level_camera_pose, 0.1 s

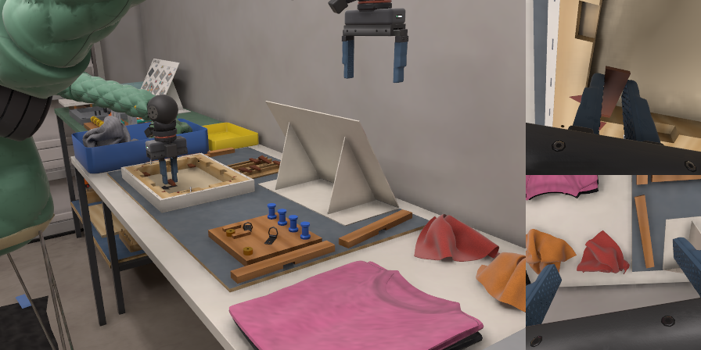R 210 121 1009, 0 100 0, -64 0 76, 110. L -297 460 1445, 0 100 -1, 86 0 51, 19. Base. Camera 530, -1 30 95, 100 4 0
R553530502500600500436500576110 L426615611500600499586500551019 B500500500

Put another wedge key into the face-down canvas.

R552530502 L426616611500600499586500551000
